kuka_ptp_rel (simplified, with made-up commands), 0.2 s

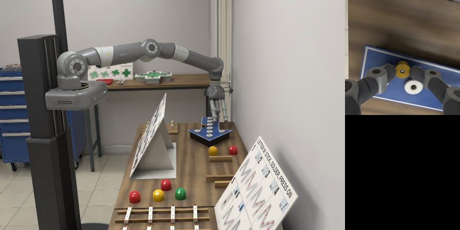R joints -44 80 -21 35 -2 81 79, 669 455 69, 1 -3 -100, 33 -94 3, 19, tips 0 -22 175, 30 111 168, 0 20 177, -30 111 168. Torso joints 862. Base. Camera 872 -1679 700, -20 94 -28, 98 20 -3

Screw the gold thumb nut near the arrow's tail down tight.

PTP_REL {A1 -0.38, A2 1.23, A3 -3.37, A4 -1.86, A5 2.88, A6 2.40, A7 20.63}
GRIP(3.8)
SET_index({index_x 0.0, index_y -4.8, index_z 3.1})
SET_ring({ring_x 0.0, ring_y -4.6, ring_z 2.9})
